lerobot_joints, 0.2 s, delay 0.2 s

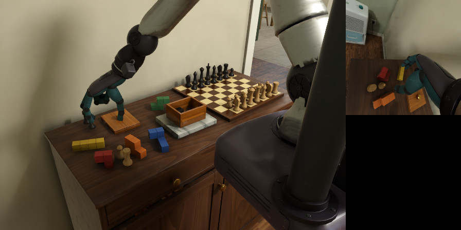R joints 1 39 39 109 -5 8 -35, 463 311 142, 0 0 -100, 43 90 0, 62, tips 15 9 125, 24 85 125, 6 86 125, -10 40 66, -21 39 60. Torso joints 678. Base. Camera -211 449 537, 77 -39 -51, -46 -89 -1
{"j1.pos": 1.1, "j2.pos": 38.7, "j3.pos": 38.9, "j4.pos": 109.4, "j5.pos": -5.2, "j6.pos": 7.9, "j7.pos": -35.4, "grip.pos": 64, "thumb_x.pos": 14.8, "thumb_y.pos": 8.6, "thumb_z.pos": 124.6, "index_x.pos": 23.5, "index_y.pos": 85.2, "index_z.pos": 125.3, "middle_x.pos": 6.2, "middle_y.pos": 85.6, "middle_z.pos": 125.3, "ring_x.pos": -9.8, "ring_y.pos": 40.2, "ring_z.pos": 66.1, "little_x.pos": -21.5, "little_y.pos": 39.2, "little_z.pos": 59.7, "t1.pos": 678.3, "forward.pos": 0.0, "left.pos": 0.0, "turn_left.pos": 0.0}

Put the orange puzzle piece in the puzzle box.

{"j1.pos": 8.0, "j2.pos": 44.1, "j3.pos": 44.9, "j4.pos": 107.9, "j5.pos": -9.0, "j6.pos": 11.7, "j7.pos": -43.3, "grip.pos": 61, "thumb_x.pos": 14.8, "thumb_y.pos": 11.6, "thumb_z.pos": 124.6, "index_x.pos": 23.6, "index_y.pos": 83.2, "index_z.pos": 125.3, "middle_x.pos": 6.2, "middle_y.pos": 83.6, "middle_z.pos": 125.3, "ring_x.pos": -9.9, "ring_y.pos": 40.2, "ring_z.pos": 65.3, "little_x.pos": -21.3, "little_y.pos": 39.2, "little_z.pos": 59.1, "t1.pos": 678.3, "forward.pos": -0.2, "left.pos": -0.1, "turn_left.pos": 0.0}
